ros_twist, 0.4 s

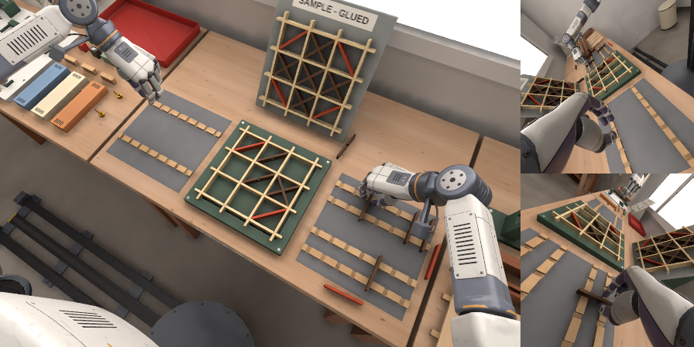R 622 -245 24, 0 8 -100, 12 99 8, 4, tips 15 33 124, 16 61 126, 6 43 74, -10 40 66, -21 39 60. L 550 349 138, 0 0 -100, -2 100 0, 17, tips 15 -31 124, 24 -62 125, 6 -62 125, -10 -40 66, -21 -39 59. Camera 262 -196 740, 36 27 -89, 52 -85 -5

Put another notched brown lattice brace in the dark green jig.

right_twist: {linear: {x: 0.000, y: 0.000, z: -0.003}, angular: {x: 0.00, y: 0.00, z: 0.00}}
right_gripper: {position: 0.000}
right_thumb: {thumb_x: 0.000, thumb_y: 0.010, thumb_z: 0.000}
right_index: {index_x: 0.004, index_y: -0.013, index_z: 0.000}
right_middle: {middle_x: 0.000, middle_y: 0.000, middle_z: 0.000}
right_ring: {ring_x: 0.000, ring_y: 0.000, ring_z: 0.000}
right_little: {little_x: 0.000, little_y: 0.000, little_z: 0.000}
left_twist: {linear: {x: 0.000, y: 0.000, z: 0.000}, angular: {x: 0.00, y: 0.00, z: 0.00}}
left_gripper: {position: 0.016}
left_thumb: {thumb_x: 0.000, thumb_y: 0.000, thumb_z: 0.000}
left_index: {index_x: 0.000, index_y: 0.000, index_z: 0.000}
left_middle: {middle_x: 0.000, middle_y: 0.000, middle_z: 0.000}
left_ring: {ring_x: 0.000, ring_y: 0.000, ring_z: 0.000}
left_little: {little_x: 0.000, little_y: 0.000, little_z: 0.000}
